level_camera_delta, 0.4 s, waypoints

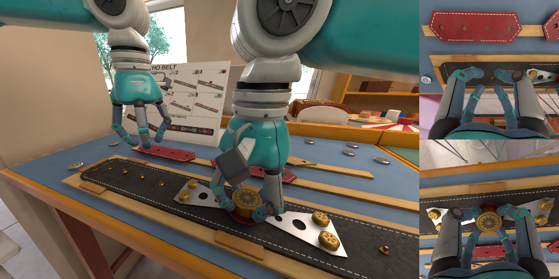R 56 162 160, 0 100 0, -32 0 95, 40, tips 0 -27 123, 27 0 123, 0 26 123, -26 0 123. L -133 111 271, 0 100 0, 92 0 40, 30, tips 0 22 123, 22 0 123, 0 -22 123, -22 0 124. Base. Camera 1059, 0 38 92, 100 0 0

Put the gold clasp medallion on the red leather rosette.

R498500501500597500485t500505498i495499499m500495499r506499498 L500501500500500500501t500500500i500500500m500501500r500500500 B500500500
